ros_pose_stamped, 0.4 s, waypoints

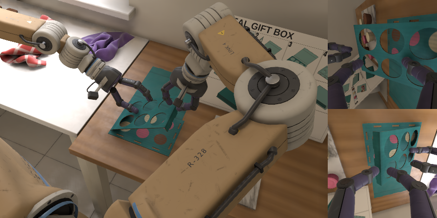R 475 -150 149, 8 26 -96, -11 96 26, 13, tips 0 -14 146, 0 16 147. L 459 -47 97, 15 -85 -50, -9 50 -86, 69, tips 0 43 145, 0 -43 145. Base. Camera 17 -355 710, 58 30 -76, 53 -85 6
right_pose: {position: {x: 0.4748, y: -0.1499, z: 0.1486}, orientation: {x: -0.050, y: 0.989, z: 0.132, w: 0.045}}
right_gripper: {position: 0.0130}
right_thumb: {thumb_x: 0.0000, thumb_y: -0.0140, thumb_z: 0.1464}
right_index: {index_x: 0.0000, index_y: 0.0156, index_z: 0.1465}
left_pose: {position: {x: 0.4592, y: -0.0471, z: 0.0973}, orientation: {x: -0.075, y: 0.863, z: -0.497, w: 0.045}}
left_gripper: {position: 0.0694}
left_thumb: {thumb_x: 0.0000, thumb_y: 0.0433, thumb_z: 0.1452}
left_index: {index_x: 0.0000, index_y: -0.0428, index_z: 0.1451}
base: {forward: 0.0000, left: 0.0000, turn_left: 0.000}

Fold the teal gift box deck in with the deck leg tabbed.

right_pose: {position: {x: 0.4740, y: -0.1452, z: 0.1471}, orientation: {x: -0.073, y: 0.988, z: 0.126, w: 0.059}}
right_gripper: {position: 0.0000}
right_thumb: {thumb_x: 0.0000, thumb_y: -0.0050, thumb_z: 0.1464}
right_index: {index_x: 0.0000, index_y: 0.0077, index_z: 0.1467}
left_pose: {position: {x: 0.4595, y: -0.0473, z: 0.0968}, orientation: {x: -0.075, y: 0.863, z: -0.497, w: 0.045}}
left_gripper: {position: 0.0707}
left_thumb: {thumb_x: 0.0000, thumb_y: 0.0442, thumb_z: 0.1442}
left_index: {index_x: 0.0000, index_y: -0.0426, index_z: 0.1450}
